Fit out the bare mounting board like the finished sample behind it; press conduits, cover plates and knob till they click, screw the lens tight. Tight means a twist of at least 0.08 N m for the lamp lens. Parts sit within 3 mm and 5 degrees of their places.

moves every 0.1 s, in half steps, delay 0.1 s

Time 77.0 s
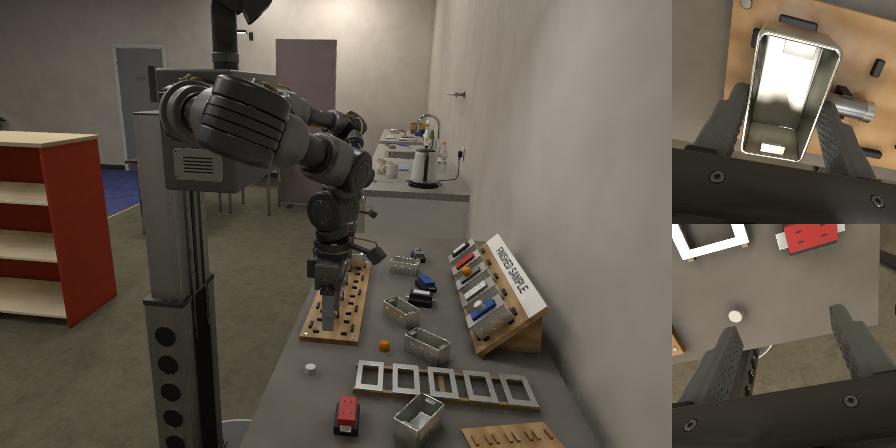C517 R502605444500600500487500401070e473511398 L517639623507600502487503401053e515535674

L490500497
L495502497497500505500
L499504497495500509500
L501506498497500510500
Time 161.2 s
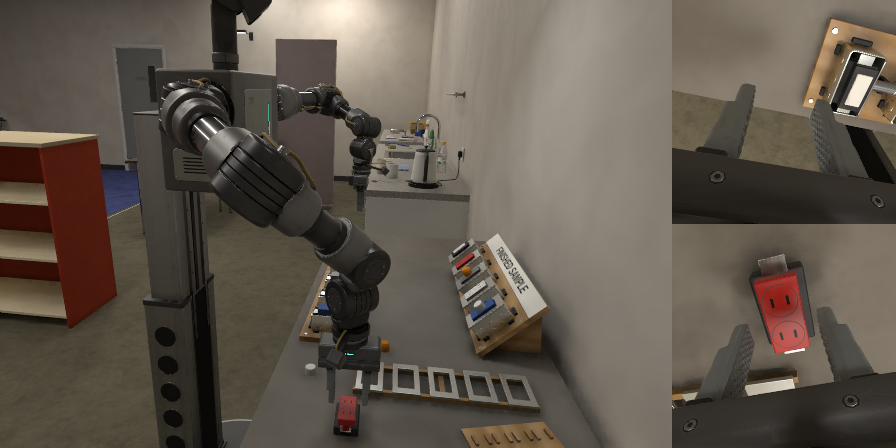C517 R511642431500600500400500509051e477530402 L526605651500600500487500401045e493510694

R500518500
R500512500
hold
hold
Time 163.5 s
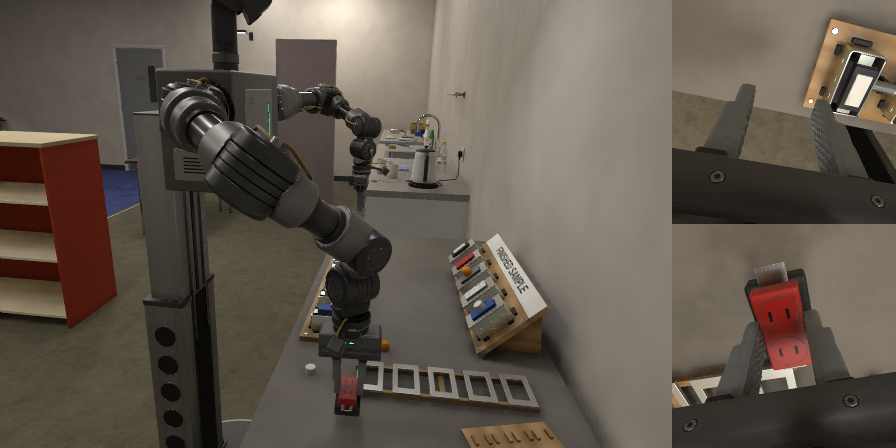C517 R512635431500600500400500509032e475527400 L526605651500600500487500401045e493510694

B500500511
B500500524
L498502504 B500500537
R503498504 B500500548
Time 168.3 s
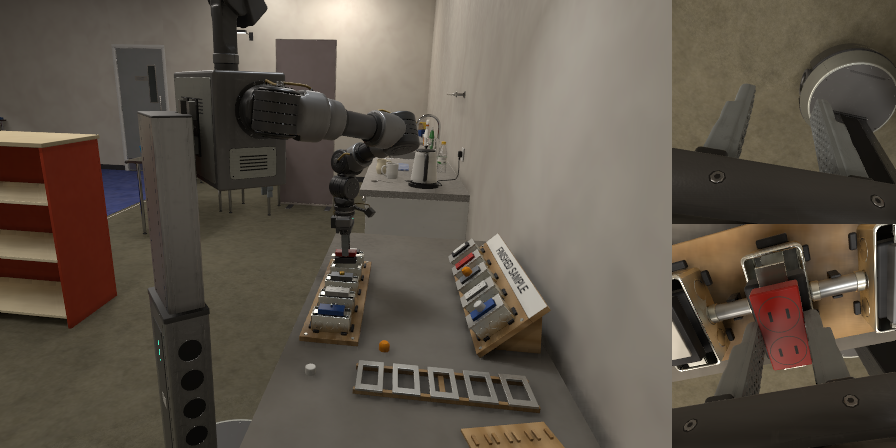C517 R513628596506600499486500401032e545528559 L434605695500600500555500416045e381510705

hold
hold
hold
R503512499500498500500
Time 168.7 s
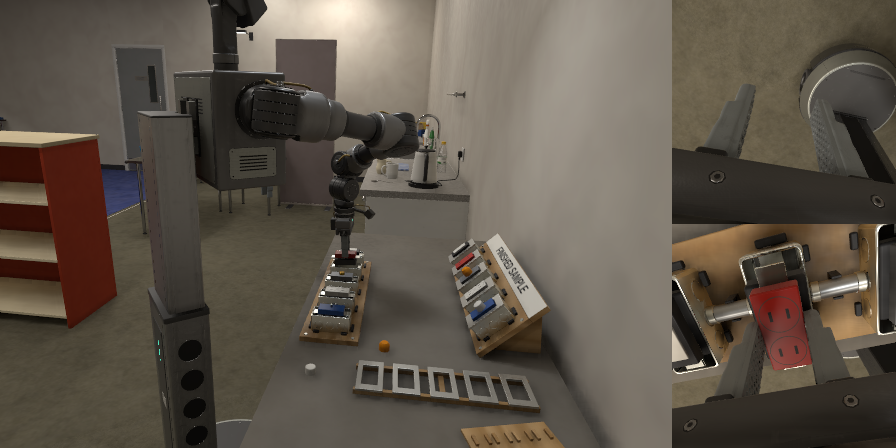C517 R513629596506600500486500401032e545528559 L434605695500600500555500416045e381510705

R504524500
R506530501
R506526501
R504520500
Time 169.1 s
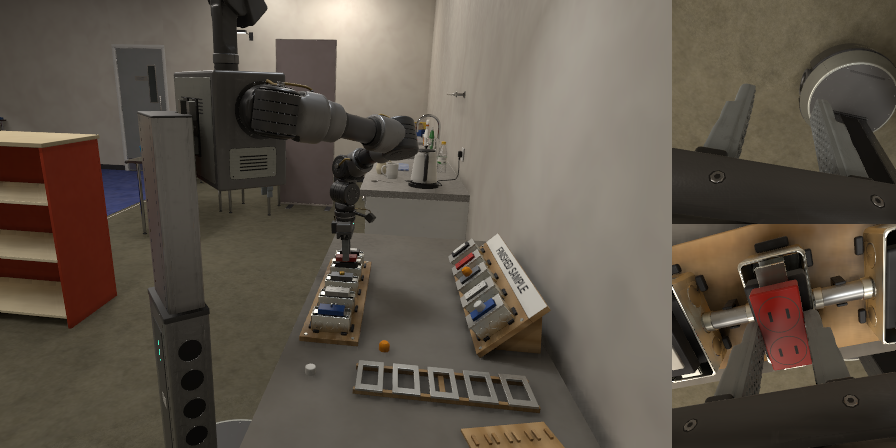C517 R514633596506600499487500401032e545531559 L434605695500600500555500416045e381510705

R503512499
hold
R498500499
R493498501
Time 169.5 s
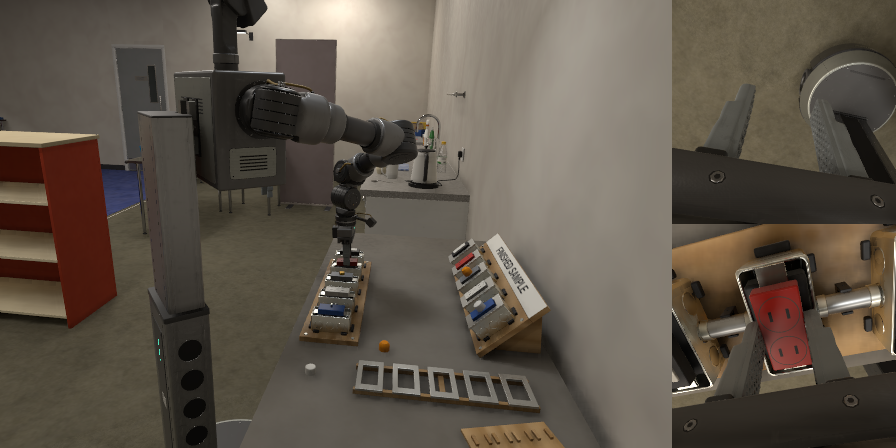C517 R514636596506600500487500401032e544533559 L434605695500600500555500416045e381510705

R490500502
R493504501499500506500
R500508500501500512500
R503506499501500512500
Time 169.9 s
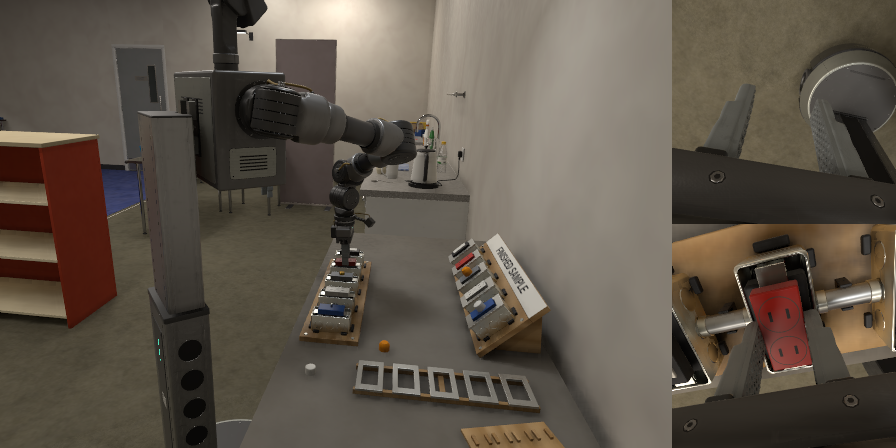C517 R513636597505600499487500401032e544534559 L434605695500600500555500416045e381510705

R503504499502500505500
hold
hold
hold
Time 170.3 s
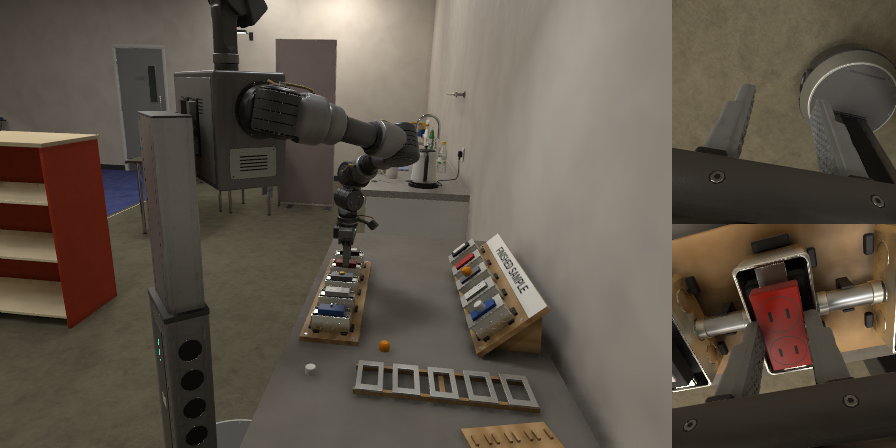C517 R514637597500600500487500401032e546535556 L434605695500600500555500416045e381510705

hold
hold
R503500499500500500515
R503500499500500500513
hold
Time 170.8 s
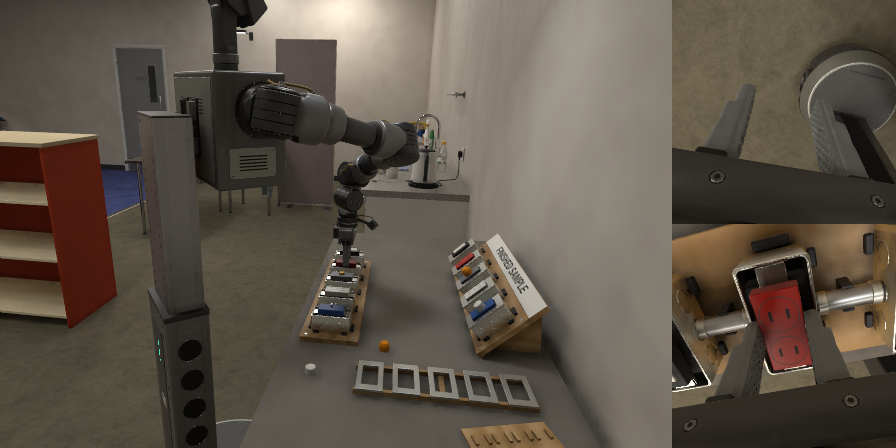C517 R514637597500600500487500401033e546535556 L434605695500600500555500416045e381510705

hold
hold
hold
R503478495500502500500
R508458484500508500523
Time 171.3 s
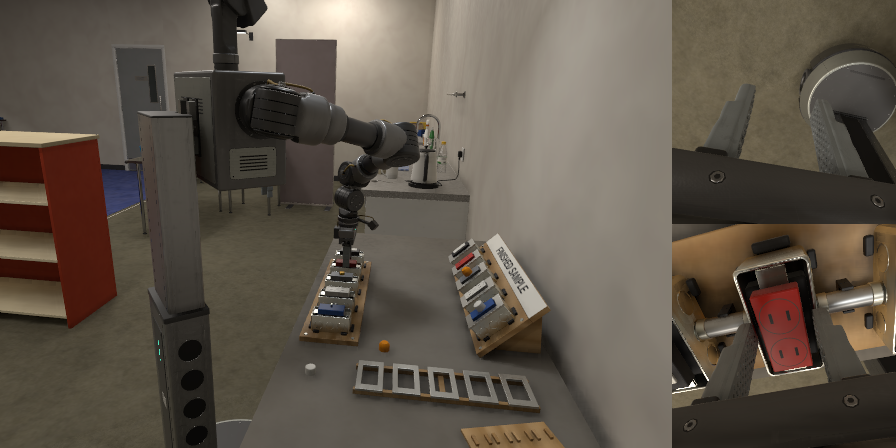C517 R514637597500600500487500401045e546535556 L434605695500600500555500416045e381510705

R529452457500516500500e537462458
R547462425500524500500e553464428
R560472405500528500500e557472406
R563478400499530502500e552476399
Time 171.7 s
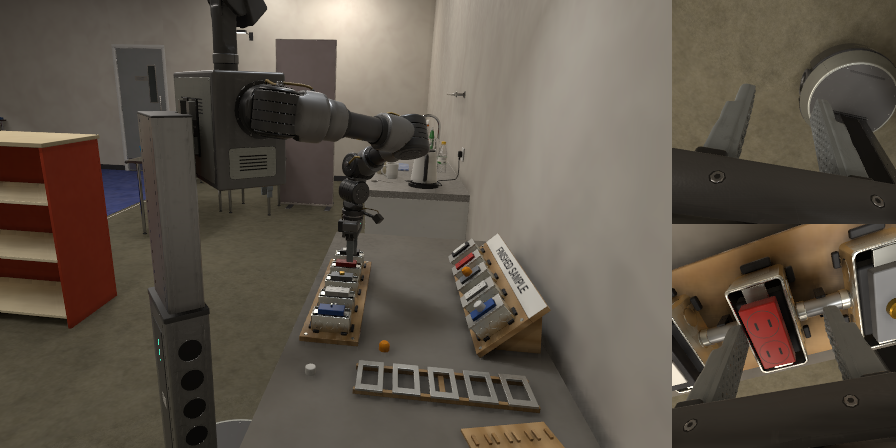C517 R519629589500600500478500403068e552528548 L434605695500600500555500416045e381510705

R562484401499530502500
R561486403500530500500
R560486405500530500500
R561486403498530499500
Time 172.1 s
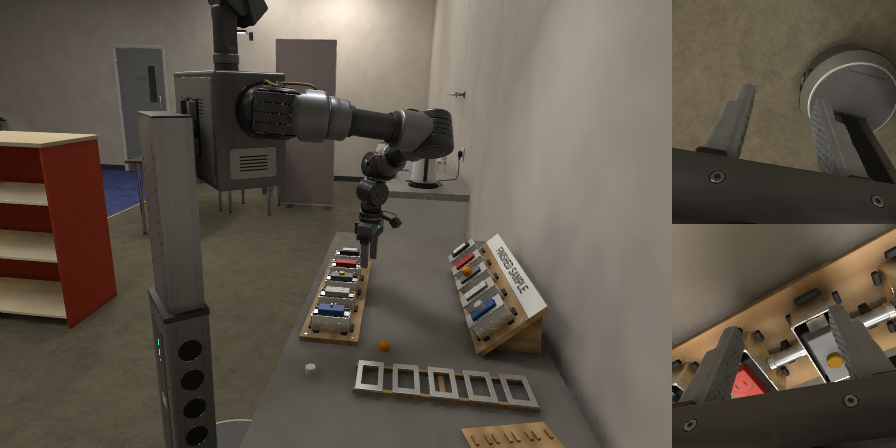C517 R531625569500600501458500409068e562524526 L434605695500600500555500416045e381510705

R562488401497530501500
R564488402500530500500e508478385
R564486402500530500500
R563484404500530500500
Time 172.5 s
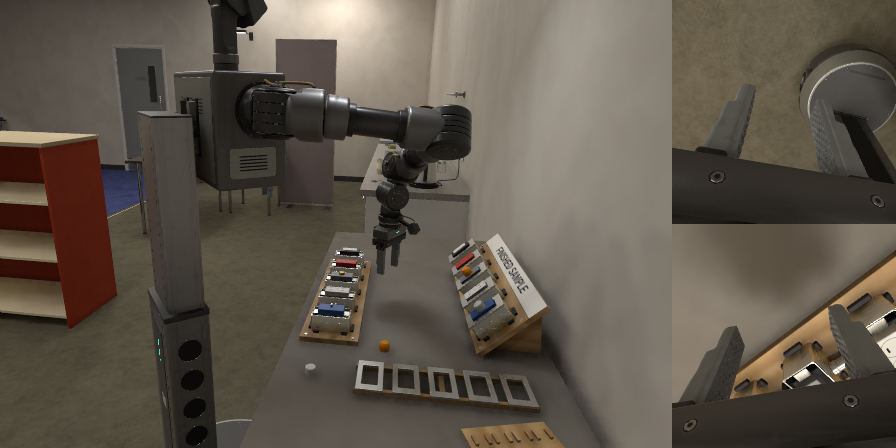C517 R544622549500600500439500421068e565521502 L434605695500600500555500416045e381510705

R560486405500530500500
R561486403500530500500
R562486401498528499500e474482397
R561486403498528499500e472478407
